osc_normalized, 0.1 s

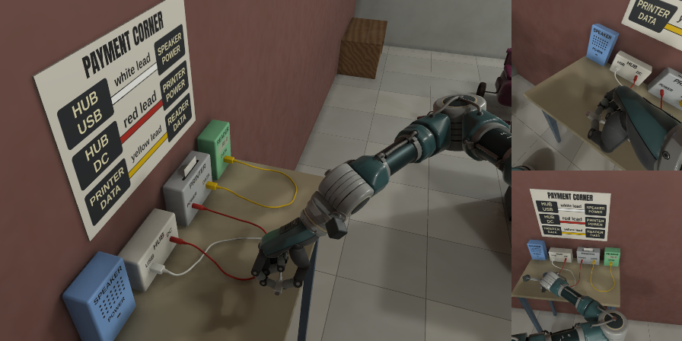R 460 -67 53, -11 32 -94, 95 31 -1, 3, tips 18 33 107, 18 57 109, 6 45 62, -10 43 55, -22 42 51. Base. Camera 286 395 702, 34 -72 -61, -90 -43 0

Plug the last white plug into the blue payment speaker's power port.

[0.018, 0.105, 0.007, 0.000, 0.002, -0.182, 1.00, 0.000, 0.000, 0.000, 0.000, 0.000, 0.000, 0.000, 0.000, 0.000, 0.000, 0.000, 0.000, 0.000, 0.000, 0.000, 0.000, 0.000, 0.000]
